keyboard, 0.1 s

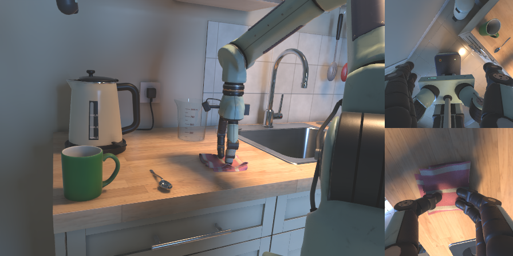R 120 266 828, 0 100 0, -3 0 100, 31, tips 0 -27 176, 15 26 178, -15 26 178. L -192 -65 308, 0 100 0, 35 0 94, 152, tips 0 92 177, 15 -91 178, -15 -91 178. Camera 290, 1 23 97, 100 -6 0

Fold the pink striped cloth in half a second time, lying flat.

R> d2 s7 q4 z5
